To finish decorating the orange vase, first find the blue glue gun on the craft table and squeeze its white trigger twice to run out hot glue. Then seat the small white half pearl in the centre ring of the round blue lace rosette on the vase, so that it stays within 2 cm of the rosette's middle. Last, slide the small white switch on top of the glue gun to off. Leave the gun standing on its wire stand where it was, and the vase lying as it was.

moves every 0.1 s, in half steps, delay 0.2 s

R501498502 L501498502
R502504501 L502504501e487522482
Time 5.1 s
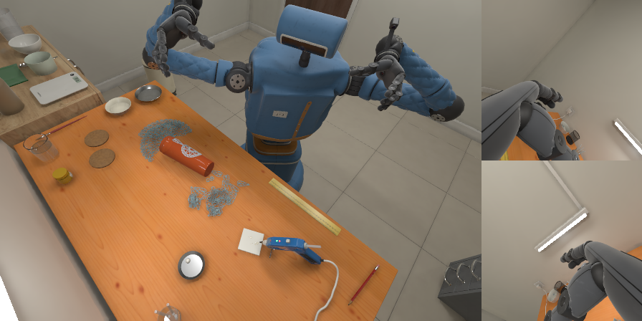C554 R469574384554522419416510447096t517487622i529606624m506607625r482607621e423621462 L588590383413513453453500588096t517513622i529394624m506393625r482393621e679623404

R501518496e501516504 L501518498e449558444
R501532496e502528507 L498534491e389602400
R499534502500500500500e503532505 L500540485504500501500e401598416
R500522506e503524505 L500534485e455560460
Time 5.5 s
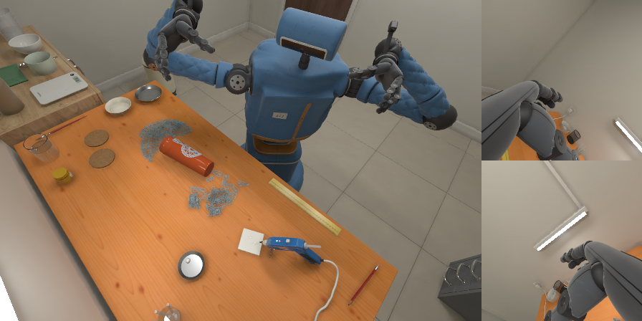C554 R469580383554523419416510447096t517487622i529606624m506607625r482607621e423625463 L588596382412514454453499588096t517513622i529394623m506393625r482393621e667635392

R504500514e502506509
R503494511e502496507 L503498505500500500500
hold
hold
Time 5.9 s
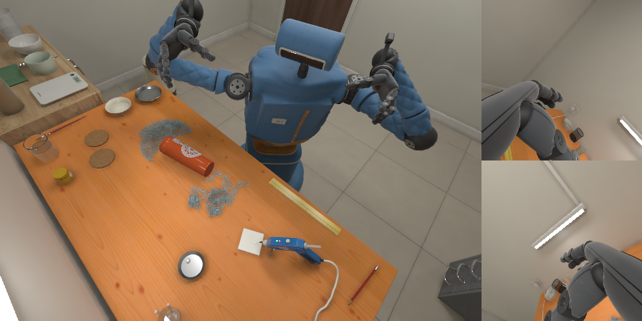C554 R469581384554522419416510447096t517487622i529606623m506607625r482607621e423628464 L588599381413514454453498588096t517513622i529394623m506393625r482393621e661641387

hold
hold
Lm500508500r500502501
Lm500530495r502525501
Li500501500m500553475r505554485
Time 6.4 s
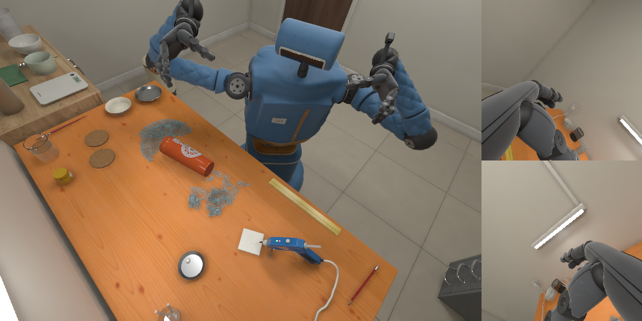C554 R469582384554523419416510447096t517487622i529606623m506607625r482607621e423628464 L588599380413514454453498588096t517513622i529394623m506393625r482393621e661642387

Lm500551455r504559459
Lm500530458r502538447
Lm500509476
hold
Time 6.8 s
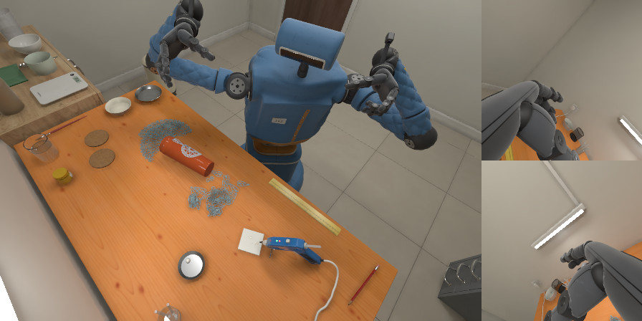C554 R469582384554523419416510447096t517487622i529606623m506607625r482607621e423628464 L588599380413514454453498588071t517513622i529395624m506455583r487459583e661642387

Lm500500498r500500496
L501498498503502497500t500497501i499508502
L496502476514514487500t500492502i499514502e527506514
L492504454525530478500t500488502i499515501e549506526
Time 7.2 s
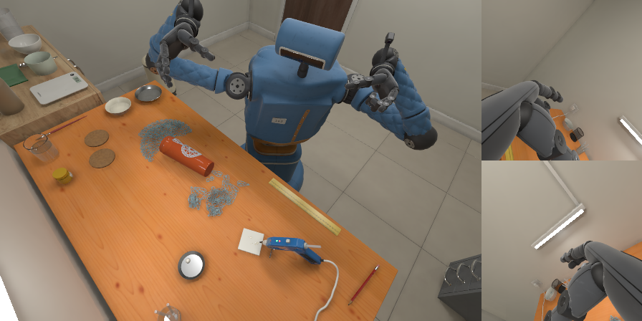C554 R469582384554523419416510447096t517487622i529606623m506607625r482607621e423628464 L588600380413516454453497588070t517512622i529397624m506456575r487460567e661642387

L492510440530548475500t500490501i499510500e540520522
L491516435529560477500t500489500i500503500e510540503
L493522436523570486500t500498500i500502500r500500499
L494526440512574495500t500489501i499513500m500500497r500500498
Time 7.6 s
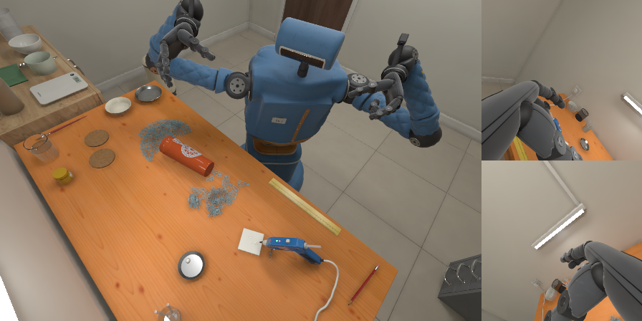C554 R469582384554523419416510447096t517487622i529606623m506607625r482607621e423628464 L586602370408536483477486596050t517500624i527412625m506456575r487460567e668645390

L496534441497574503500t500498500i500501500m500500499r500499500
L490542441479570507500t500493500i500505500r500500499
L477552442458556503500t500502499i501494500m500500502r500500501
L465560446441540494500m500500501
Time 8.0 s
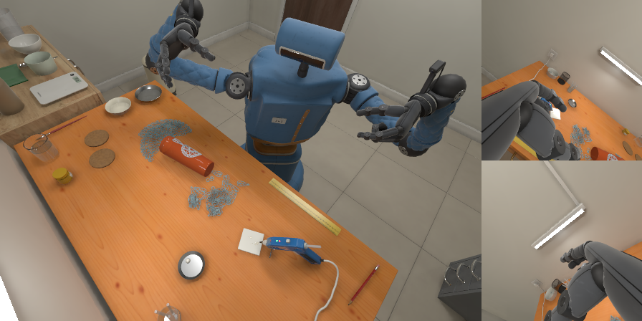C554 R469582384554523419416510447096t517487622i529606623m506607625r482607621e423628464 L584609358415539535530482594040t517493624i527417626m506456574r487460566e659657386

L462560458433522481500
L464554467429510472500
L468548474431504466500
L473546478432502462500
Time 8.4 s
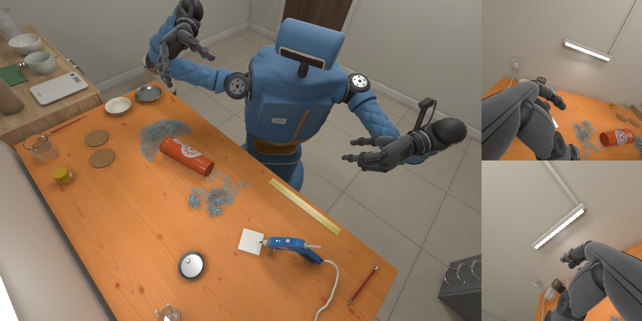C554 R469582384554523419416510447096t517487622i529606623m506607625r482607621e423628464 L577623347430562535555516582043t517494624i527414625m506456575r487460567e652662384

L478544481432502460500
L484542483435504459500e496504499
L487540486437506457500e494508498
L487540488438510455500
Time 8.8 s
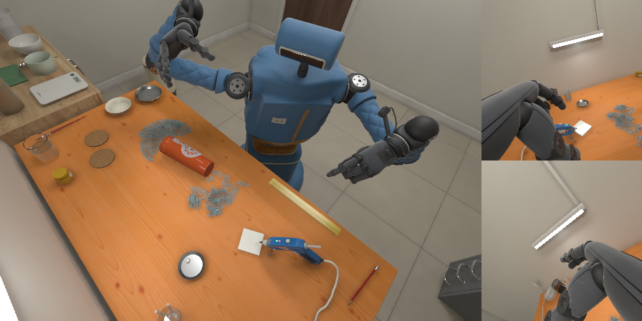C554 R469582384554523419416510447096t517487622i529606623m506607625r482607621e423628464 L572636340457590491567538564044t517495624i527413625m506456575r487460567e652661384

L491540489438514455500
L493538490440516456500
L494540492442518455500
L492540491442522455500
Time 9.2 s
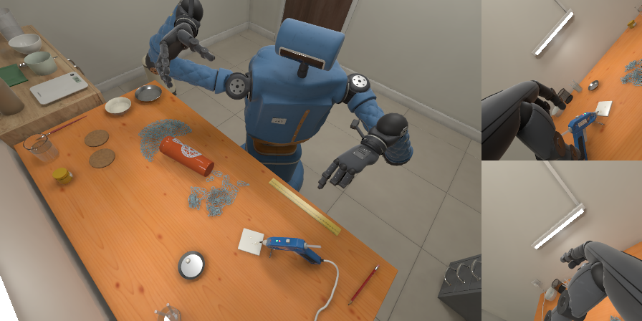C554 R469582384554523419416510447096t517487622i529606623m506607625r482607621e423628464 L570644336482588456583537541044t517495624i527413625m506456575r487460567e653663384

L492542491444526455500
L490544491447528454500
L487546488449532452500
L486548484451534453500
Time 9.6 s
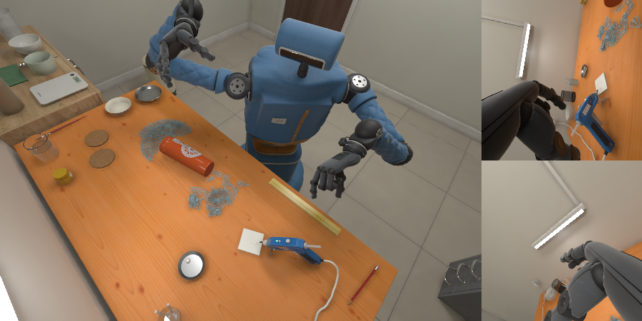C554 R469582384554523419416510447096t517487622i529606623m506607625r482607621e423628464 L568654332500561421599513509044t517495624i527413625m506456575r487460567e656665386

L483552479451534453500
L482556470452536451500
L480564461453538451500
L480568455455536454500
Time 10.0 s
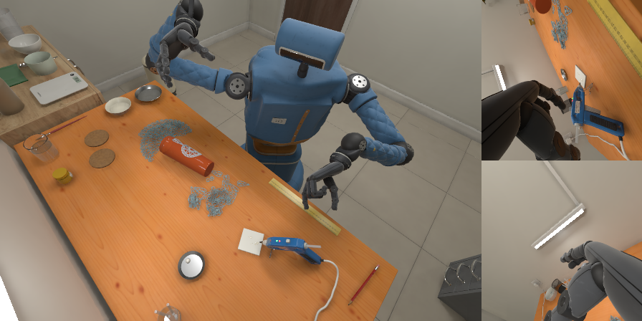C554 R469582384554523419416510447096t517487622i529606623m506607625r482607621e423628464 L564665326493529405596475485044t517495624i527413625m506456575r487460567e658667388

L483566456460532459500
L487554465469526468500
L495528482482514482500
hold
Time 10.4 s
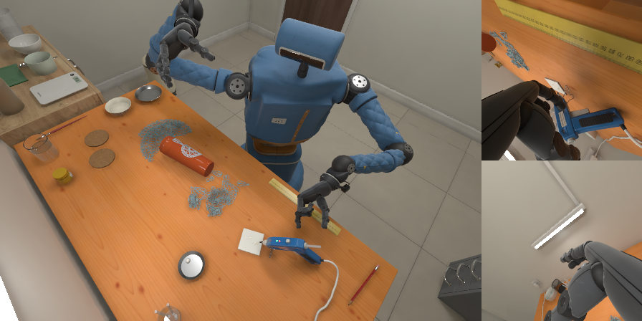C554 R469582384554523419416510447096t517487622i529606623m506607625r482607621e423628464 L559679316475505403578442477044t517495624i527413625m506456575r487460567e658667387

hold
L501498502
L501498502
hold
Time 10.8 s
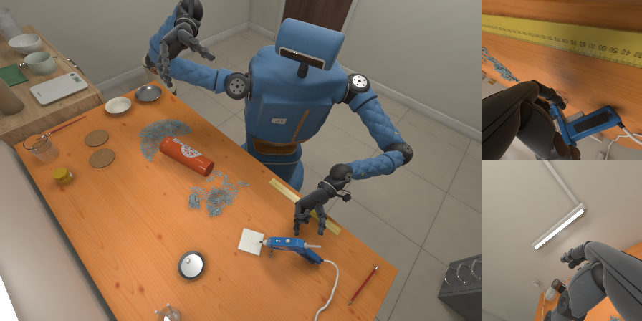C554 R469582384554523419416510447096t517487622i529606623m506607625r482607621e423628464 L559680315473503404576439477044t517495624i527413625m506456575r487460567e658667387

L503496505
L503494505
hold
hold
L500500500i500498500
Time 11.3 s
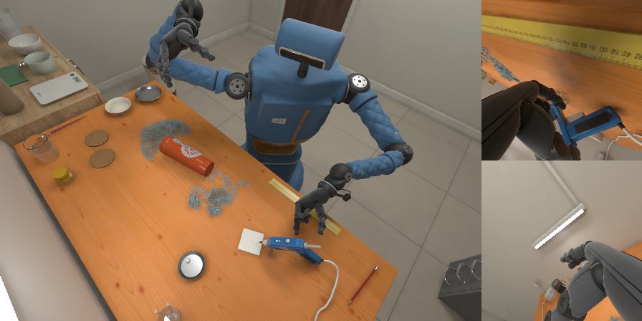C554 R469582384554523419416510447096t517487622i529606623m506607625r482607621e423628464 L559680316473503404576439477044t517495624i527413625m506456575r487460567e658667387

L494508492t500498500i500500499
L487516482500502500500t500493500i500506500m500500498r500500498
L485516471t500499500i500499500m500501500r500500499
L489514464t500502500i500499500m500500501r500500501
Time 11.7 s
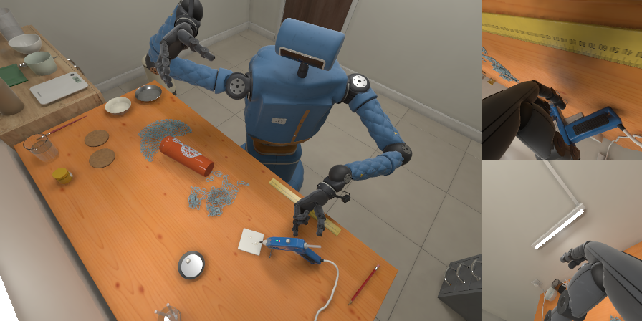C554 R469582384554523419416510447096t517487622i529606623m506607625r482607621e423628464 L557682313473503404576439476041t517492624i527414625m506456574r487460566e655668387

L491508464m500500501r500500501
L492504469
L494500477
L496498486
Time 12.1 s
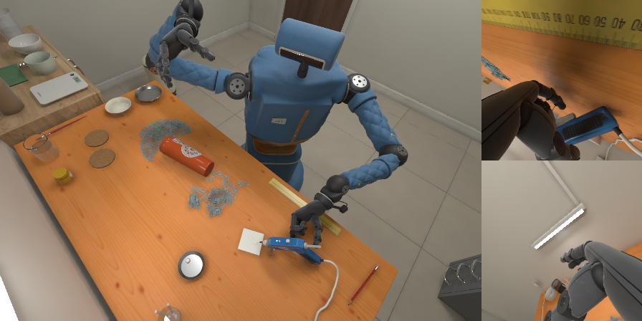C554 R469582384554523419416510447096t517487622i529606623m506607625r482607621e423628464 L555685304472503404576439476043t517494624i527414625m506456575r487460567e650667385

L500496494
hold
hold
Lt500498500i500503500
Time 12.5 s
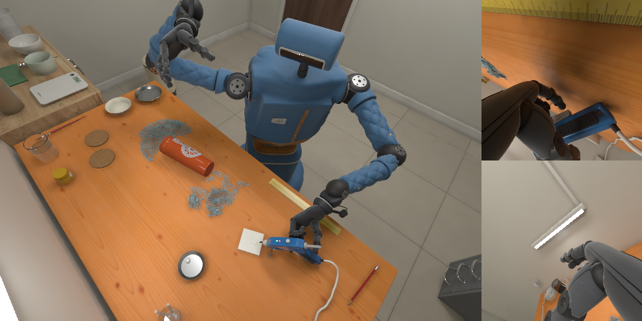C554 R469582384554523419416510447096t517487622i529606623m506607625r482607621e423628464 L554685303472503404576439476042t517494624i527414625m506456575r487460567e649666384

L503496503t500493500i499508500
L504494501t500489500i499512500
L506494502t500490500i499512500
Lt500492500i500499500
L504494501t500498500i499505499
Lt501488498i499517496m500500497r500500497
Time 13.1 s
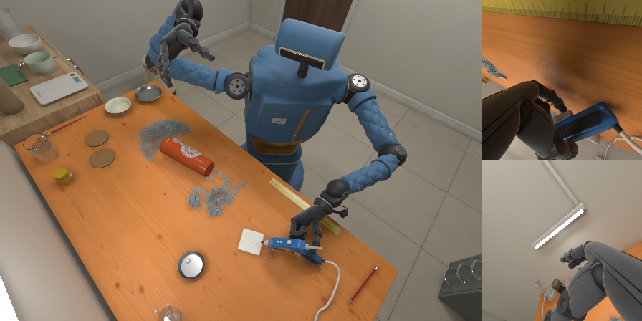C554 R469582384554523419416510447096t517487622i529606623m506607625r482607621e423628464 L555684303472503404576439476031t517486624i526421625m506456575r487460567e649665384

L501496502t502479496i498529493
Lt502475495i498528493m500500497r500500497
Lt503471493i498527492m500500497r500500497
Lt503471492i498525492m500500497r500500497
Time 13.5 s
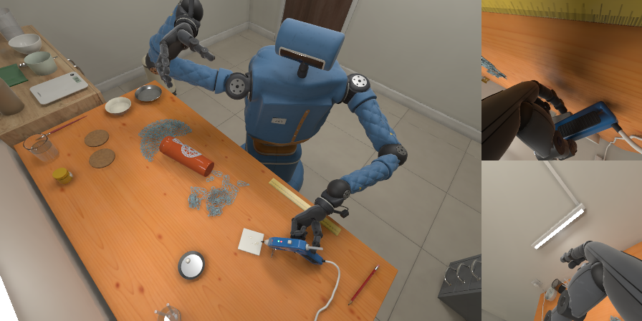C554 R469582384554523419416510447096t517487622i529606623m506607625r482607621e423628464 L555684303472503404576439476023t516482623i526431624m506456572r487460564e649665384

Lt503471492m500500497r500500497
Lm500500497r500500497
Lt504474493m500500497
Lt504480496i499520494r500500498
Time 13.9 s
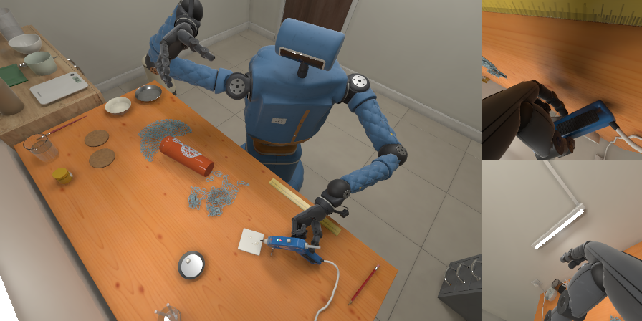C554 R469582384554523419416510447096t517487622i529606623m506607625r482607621e423628464 L555684303472503404576439476020t515480623i526431624m506456569r487460560e649665384

Lt501492499i499509498m500500501r500499500
L501498502t500501500i500499500r500500501
L499498502i500499500
L499498504t501499499i500501499
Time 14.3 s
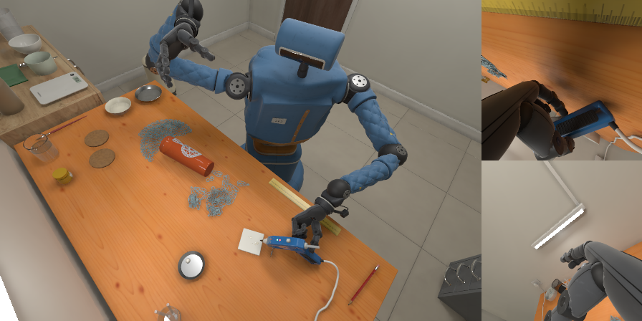C554 R469582384554523419416510447096t517487622i529606623m506607625r482607621e423628464 L555684303472503404576439476026t514483623i526427625m506456568r487459559e649665384

Lt501498499i500503499
Lt501500500i500502500m500500501r500500501
Lt502505500i500496500m500500503r500500504
Lt503505501i501495500m500500505r500500505
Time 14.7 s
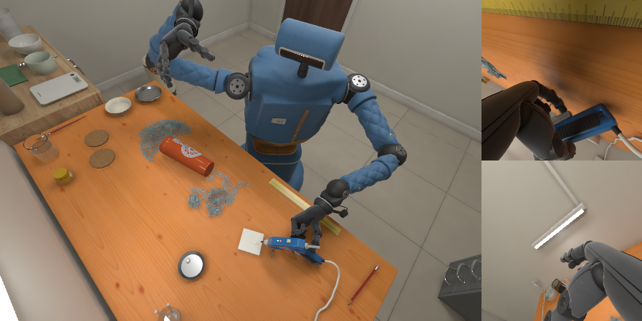C554 R469582384554523419416510447096t517487622i529606623m506607625r482607621e423628464 L554685303472503404576439476031t514487623i526422625m506456568r487460560e649666384

Li501495500m500500505r500500505
Lt501500501i500498500
Lt500494500i500504500m500500502r500500502
Lt500489500i499510500
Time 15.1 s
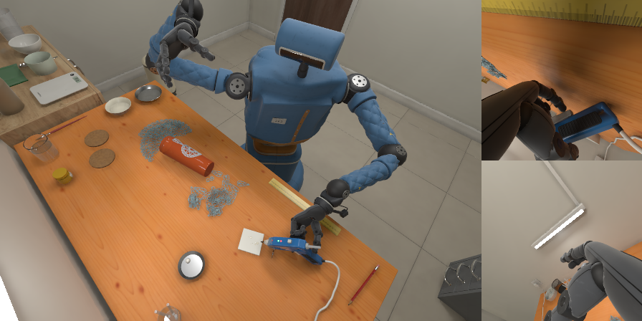C554 R469582384554523419416510447096t517487622i529606623m506607625r482607621e423628464 L554684303472503404576439476039t517492624i527417625m506456573r487460565e649666384

L504496501t500489500i499512500
Lt500502500i500501500
L504494501t501491499i499511498m500500499r500500499
Lt502479496i499521495m500500497r500500497
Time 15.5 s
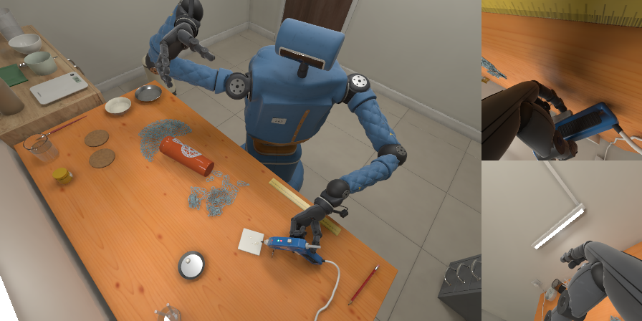C554 R469582384554523419416510447096t517487622i529606623m506607625r482607621e423628464 L555684303472503404576439476031t517486624i526422626m506456575r487460567e649665384

Lt502471493i498528492
Lt502474494i498525493m500500497r500500497
Lt503471493i498526492m500500497r500500497
Lt504472493i498525492m500500497r500500497
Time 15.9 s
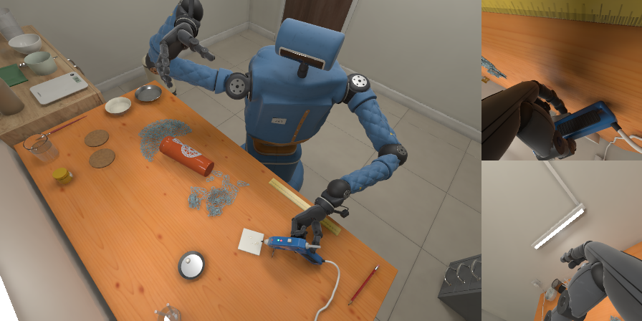C554 R469582384554523419416510447096t517487622i529606623m506607625r482607621e423628464 L555684303472503404576439476021t516480623i526429624m506456572r487460564e649665384

Lt504480496i499518496m500500497r500500497
Lt504479495i498520494m500500497r500500497
Lt504481496i499517495m500500497
Lt503489498i499510497r500500498
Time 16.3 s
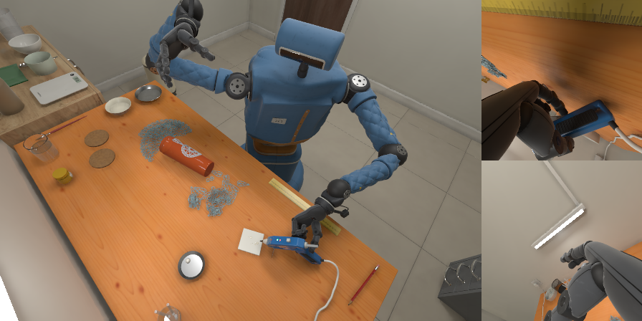C554 R469582384554523419416510447096t517487622i529606623m506607625r482607621e423628464 L555684303472503404576439476020t515479623i526430625m506456568r487460560e649665384

Lt501495499i499504499m500500501r500499500
L499498502t500499500i500501500r500500501
L499498504t500499500i500502500
L499498504t501499500i500503500
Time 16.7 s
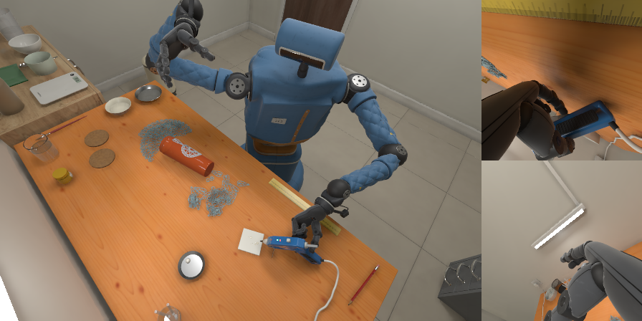C554 R469582384554523419416510447096t517487622i529606623m506607625r482607621e423628464 L555684303472503404576439476027t514483623i526424625m506456567r487459559e649665384

L499498504t501498499i500503499
Lt501500499i500502499m500500501r500500501
L502496509t502505500i501496499m500500504r500500504
L504496516t502511500i501489500m500500505r500500505
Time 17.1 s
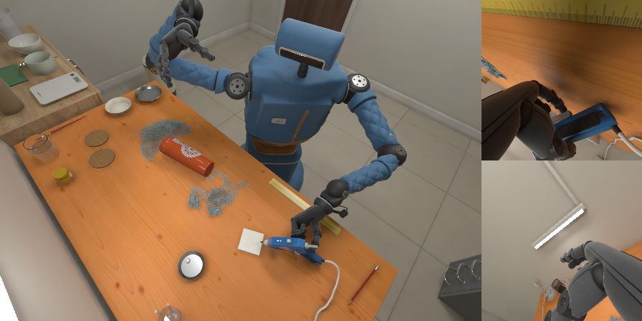C554 R469582384554523419416510447096t517487622i529606623m506607625r482607621e423628464 L554685303472503404576439476031t514486623i526422625m506456568r487460559e649666384

L508494523t502511500i501487500m500500505r500500505
L510494530t501506500i501493500
L512488539t500501500i500499500m500500502r500500502
L513482541t500499500i500502500
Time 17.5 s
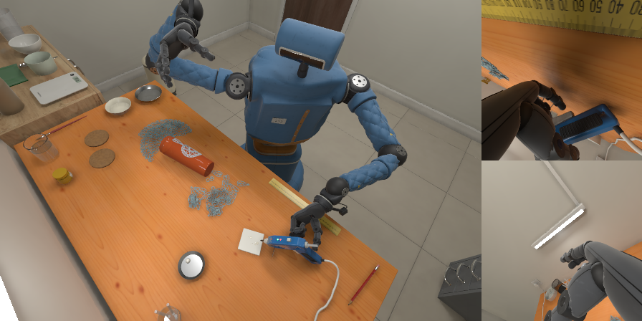C554 R469582384554523419416510447096t517487622i529606623m506607625r482607621e423628464 L555684307472503404576439476048t517497623i528410625m506456574r487460565e652667385

L500464537r500500501
L483442531
L471430527
L472430525
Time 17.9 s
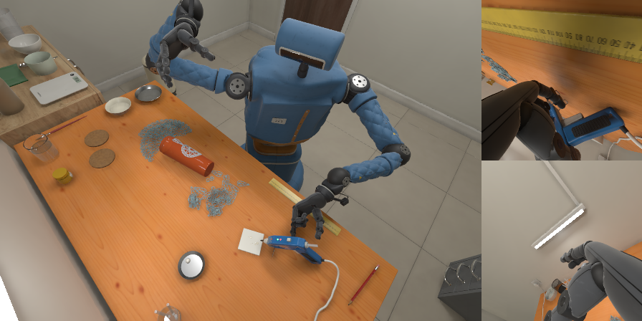C554 R469582384554523419416510447096t517487622i529606623m506607625r482607621e423628464 L556679314472503404576439476046t517496623i527411625m506456574r487460566e654665385

L477446514510494503500
L484466504521488506500
L487478496525484507500
L487480494527482508500
